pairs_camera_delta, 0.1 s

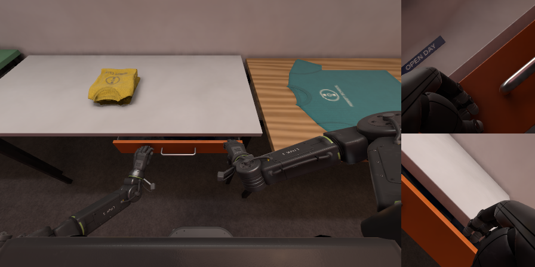R 106 84 614, -3 36 93, -12 -93 35, 47, tips 12 10 105, 18 69 105, 3 69 105, -11 69 102, -23 71 92. L -237 86 750, 14 -37 92, -9 92 38, 7, tips 13 -30 105, 18 -49 105, 3 -50 105, -11 -50 102, -23 -52 92. Base. Head 0 54. Camera 1400, 0 -58 -81

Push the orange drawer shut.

R: position x=+0 y=+0 z=+0 grip=+1 thumb thumb_x=+0 thumb_y=+0 thumb_z=+0 index index_x=+0 index_y=+1 index_z=+0 middle middle_x=+0 middle_y=+1 middle_z=+1 little little_x=+0 little_y=+0 little_z=+0 | L: position x=+1 y=-11 z=+8 rotation rx=-0.2 ry=-0.1 rz=+0.0 grip=+2 thumb thumb_x=+0 thumb_y=+0 thumb_z=+0 index index_x=+0 index_y=+0 index_z=+0 middle middle_x=+0 middle_y=-3 middle_z=+2 ring ring_x=+0 ring_y=-1 ring_z=+0 little little_x=+0 little_y=-1 little_z=+0 | base forward=+0 left=+0 turn_left=+0.0
